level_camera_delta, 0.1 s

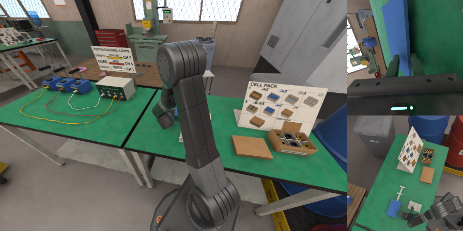R -1 573 628, 18 53 83, -11 85 -52, 26. Base. Camera 602, 0 68 73, 100 0 0

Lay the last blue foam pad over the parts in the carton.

R500500500500500500477 B500500500
